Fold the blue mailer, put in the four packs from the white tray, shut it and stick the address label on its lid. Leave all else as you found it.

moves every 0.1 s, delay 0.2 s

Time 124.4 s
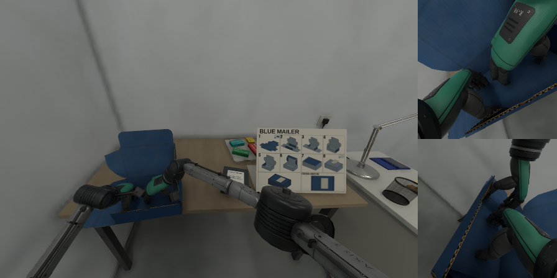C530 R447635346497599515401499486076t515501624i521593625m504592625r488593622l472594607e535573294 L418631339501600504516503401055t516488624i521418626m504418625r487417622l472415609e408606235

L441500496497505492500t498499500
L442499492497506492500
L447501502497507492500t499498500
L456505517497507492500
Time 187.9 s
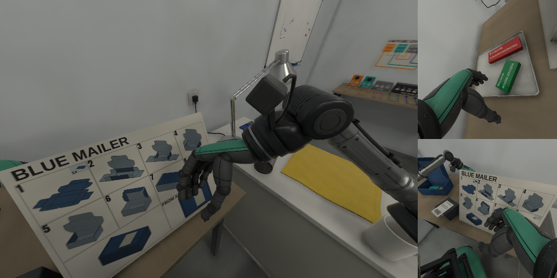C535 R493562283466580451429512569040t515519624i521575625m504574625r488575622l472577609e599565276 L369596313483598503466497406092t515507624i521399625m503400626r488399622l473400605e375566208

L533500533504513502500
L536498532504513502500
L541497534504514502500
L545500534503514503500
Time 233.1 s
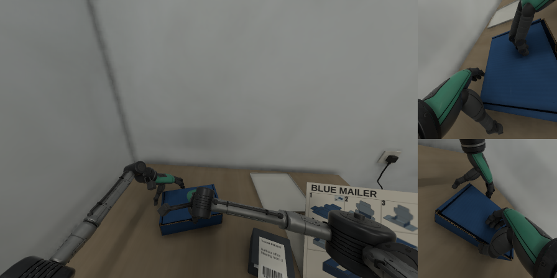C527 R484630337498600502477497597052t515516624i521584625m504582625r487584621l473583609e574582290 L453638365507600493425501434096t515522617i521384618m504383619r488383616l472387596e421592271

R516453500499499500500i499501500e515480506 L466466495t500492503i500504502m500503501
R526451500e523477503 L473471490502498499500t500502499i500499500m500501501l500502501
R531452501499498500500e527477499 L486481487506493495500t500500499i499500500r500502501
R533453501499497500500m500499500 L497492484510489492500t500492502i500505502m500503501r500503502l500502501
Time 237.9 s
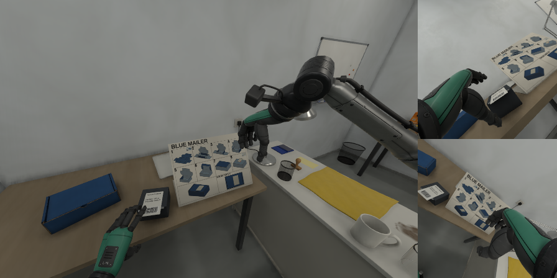C527 R529557336500600498464502593060t515510624i521584625m504584626r487585621l473586609e604551283 L441622318504558581496581442096t515512623i521394624m504394625r488393621l472397603e432607182

hold
hold
hold
hold
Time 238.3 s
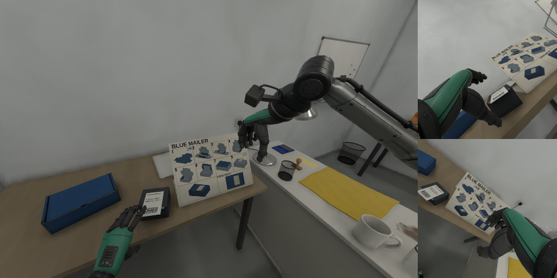C527 R529557336500600498464502593060t515510624i521584625m504584626r487585621l473586609e604551283 L441622318505558581496581442096t515512623i521394624m504394625r488393621l472397603e432607182

hold
Lr500502500
Li501500500m501500500r499520501l500507503
Li502500500m502500500r500552487l503534505
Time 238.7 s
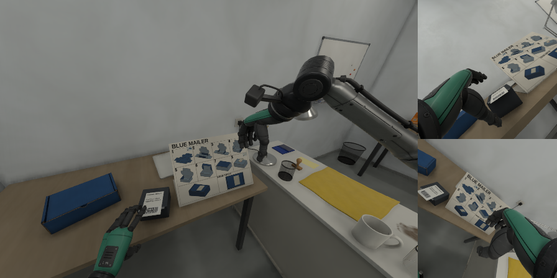C527 R529557336500600498464502593060t515510624i521584625m504584626r487585621l473586609e604551282 L441623318505559581496581442096t515512623i521394624m504394625r488393621l472397603e432607182

Li503500500r502563458l506560485
Lm502500500r503545449l506555457
Lm501500500r502517461l502528454
Ll501505472
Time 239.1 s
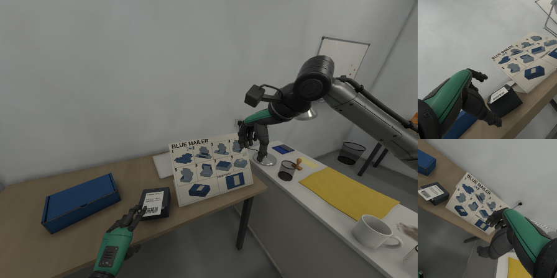C527 R529557336500600498464502593060t515510624i521584625m504584626r487585621l473586609e604551282 L441623318505559581496581442096t515512623i524396625m506394625r489459585l478457590e432607182

Lr500500494l501499490
Lr500499496l501500496
Ll501500498
Ll500500499
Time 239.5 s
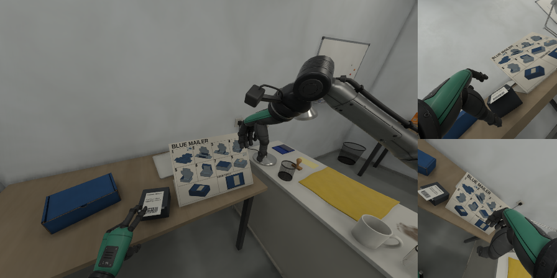C527 R529557336500600498464502593060t515510624i521584625m504584626r487585621l473586609e604551282 L441623318505559581496581442096t515512623i524396625m506394625r490460568l479461561e432607182

hold
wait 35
L499511512t500490502i500505501m500505500
L497521524500499500500t500484502i500511501m500511500
L497524530t500484501i500511500m500512500
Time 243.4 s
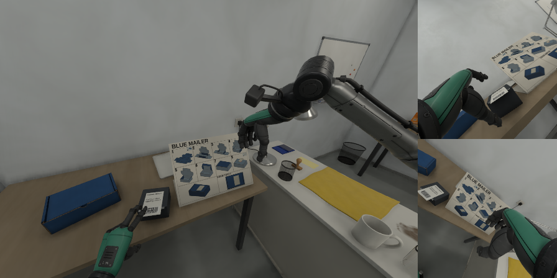C527 R529557336500600498464502593060t515510624i521584625m504584626r487585621l473586609e604551283 L441624320505559581496581442096t515511623i524397625m506395625r490460566l479461560e431608184

L498518527500499500500t500489500m500512500
L499510523t500491500i500506499m500512500
L500503520t500488500i500511500m500512500
L501500519t500494500i500512500m500512500
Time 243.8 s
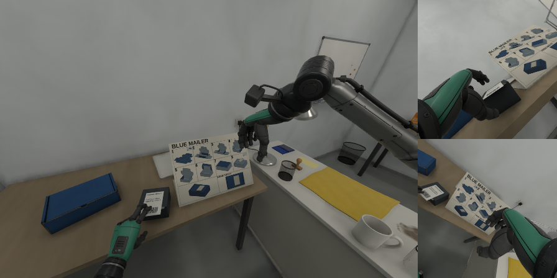C527 R529557335500600498464502593060t515510624i521584625m504584626r487585621l473586609e604551282 L440632331504558581497581442069t515493625i524409625m506410625r490460566l479461560e431613195

L501500518t500497500i500511500m500505500
L501501512t500498500i500505500m500505500
Li500503500m500503500
Lt500497500
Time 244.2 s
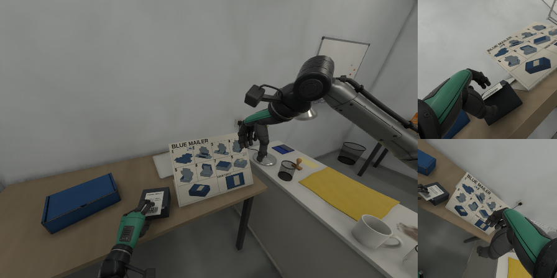C527 R529557336500600498464502593060t515510624i521584625m504584626r487585621l473586609e604551282 L441632338504558581497581442050t515487625i524422626m506420625r490460566l479461560e432615201

Lt500497500i500503500m500502500
Lt501484497i499510498m500508498r500500497l500499498
Lt500496500i500505500m500505500r500500499l501500500
Lt500496500i500504500m500505500
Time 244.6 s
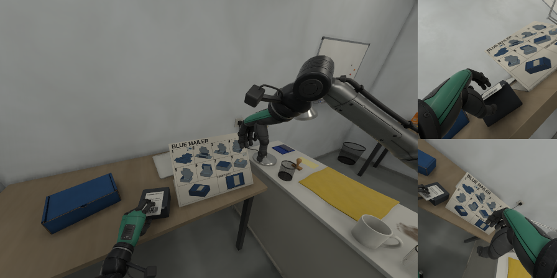C527 R529557336500600498464502593060t515510624i521584625m504584626r487585621l473586609e604551282 L441632338504558581497581442040t515481624i524426625m506425625r490460566l478461559e432615202

Lt499500501i501502501m500503501r500500501l500500501
Lt500497500i500504500m500504500r500500501
Lt500496500i500505500m500505500
Lt500495500i500505500m500505500
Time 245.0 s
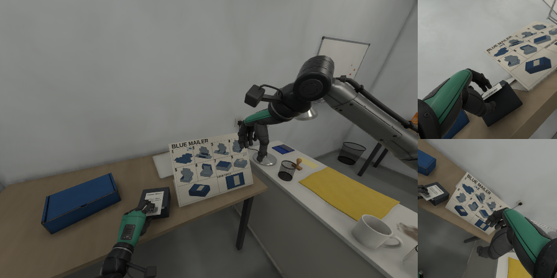C527 R529557336500600498464502593060t515510624i521584625m504584626r487585621l473586609e604551282 L441632338504558581497581442030t515476624i524432625m506431625r490460566l479461560e432615202

Li500505500m500505500
Lt500496500i500505500m500505500
Lt500496500i500505500m500505500
Lt500496500i500505500m500505500
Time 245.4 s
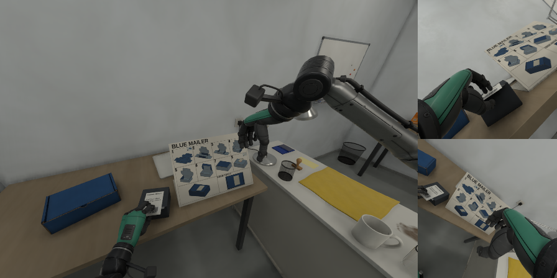C527 R529557336500600498464502593060t515510624i521584625m504584626r487585621l473586609e604551282 L441632338504558581497581442019t515471624i524438625m506437625r490460566l478461560e432615202

Lt500495500i500505500m500505500
Lt500495500i500505500m500505500
Lt500495500i500505500m500505500
Lt500495500i500500499m500500499
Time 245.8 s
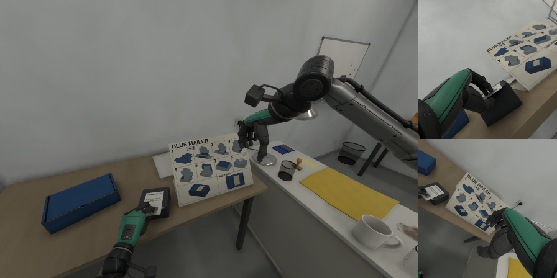C527 R529557336500600498464502593060t515510624i521584625m504584626r487585621l473586609e604551282 L441632338504558581497581442008t515466624i524443626m506442625r490460566l478461560e432615202

Lt500495500m500499500
Lt500492497i499506498m500505498
L500498500t501492497i499508499m500507498r500500498l501500499
L500492499i498508498r500500497l501500498
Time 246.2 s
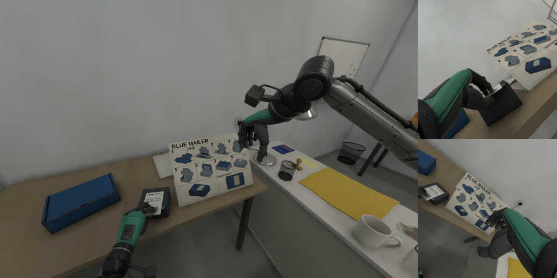C527 R529557336500600498464502593060t515510624i521584625m504584626r487585621l473586609e604551283 L441632337504558581497581442005t515462625i524443625m506442626r490460566l478461560e432615201

L500484496t500495498i498507498m499506497l500500497
L500472494t500493498i498507497r500499498
L500461493t501492497r500499498
L497455496500499500500t501491497m500503499
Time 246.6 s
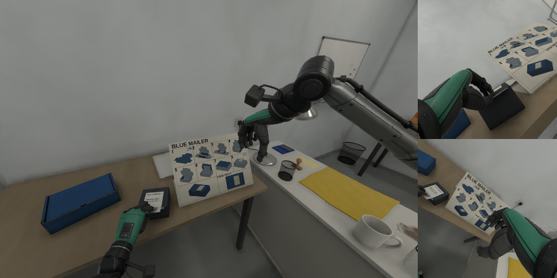C527 R529557335500600498464502593060t515510624i521584625m504584626r487585621l473586609e604551282 L441626336504559581497581442000t515460623i523448625m506447624r490460563l478461557e435615199

L490454501500497500500t501490497m500504499l501499499
L476464510500495500500t501490496i499506498m500505498r500500499
L464477518499493500500t501489496
L454488523499491500500t501488495i498507497m500506497r500500499l500500499
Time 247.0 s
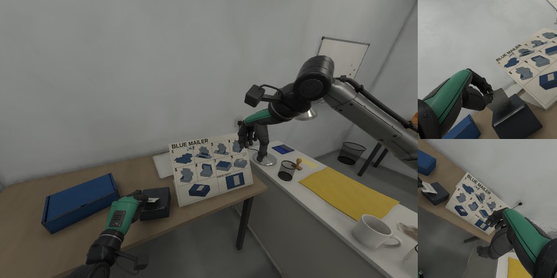C527 R529557336500600498464502593060t515510624i521584625m504584626r487585621l473586609e604551283 L436609337501559581499581441000t515459623i523448625m506447625r490459562l479460556e443616202

L450492525499490500500t501486495i498508497m499507497e491504533
L448494525499489500500t502485494r500500499l500500499e484502533
L447495524499489500500t502484494i498508497e481501531
L446497520499488500500t502483493i498509496m500508496r500499499e489500529
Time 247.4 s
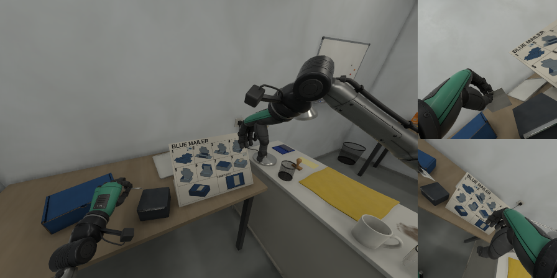C527 R529557336500600498464502593060t515510624i521584625m504584626r487585621l473586609e604551282 L417605346491560579506580440000t515459623i523449625m506448624r490459561l479460555e440618215

L445499516499487500500t502482492i498510496l500500499e496499528
L444501511499485500500t502481492m500509496r500499499e503498528
L444503507499485500500t502480491i497511496m499510495e505497528
L444503505498484500500t502478490i496511495m499511494r500500499e507496530
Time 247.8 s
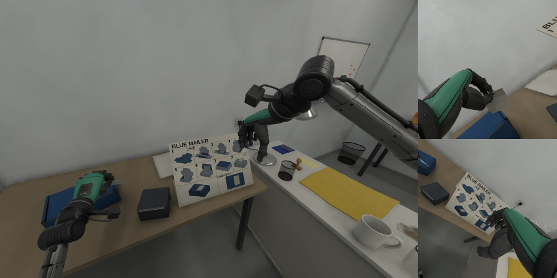C527 R529557336500600498464502593060t515510624i521584625m504584626r487585621l473586609e604551282 L394605353478561576517579441000t515459623i524449625m507448625r490458560l478460554e436618226

L443502505498484500500t503477490i496512495e506494533
L443502505498484500500t503476489m499511494l500499499
L446503504498485500500t503475488i497513494m497512494r499500499
L465502502499490500500t503474487m497512493
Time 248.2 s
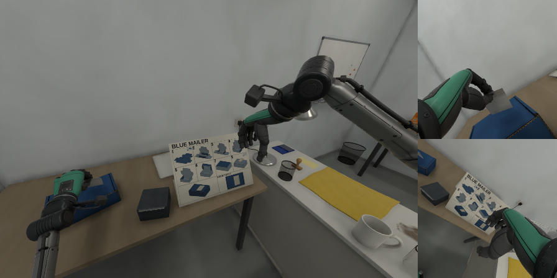C527 R529557336500600498464502593060t515510624i521584625m504584626r487585621l473586609e604551282 L371606354463563568530577444000t515459623i523449625m508448624r490458559l478460554e437615239

L485501500
Lt505472486i496514493m502512493r500499499l501500499
Lt504471485i495515493
L501500500500499500500t504470484m502513492r500499499
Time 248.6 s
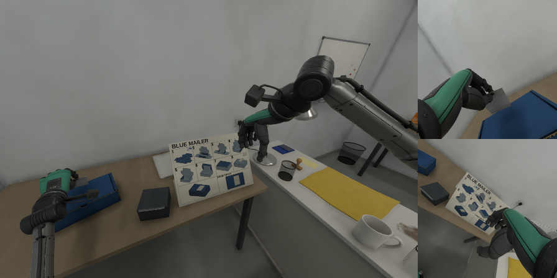C527 R529557336500600498464502593060t515510624i521584625m504584626r487585621l473586609e604551282 L362606355458564564535577446000t515459623i525450625m503449624r490458558l478459553e437614244

Lt503469483m498515491r500500499
hold
Lt503467482i492514492m498516490r500500499
L499506500
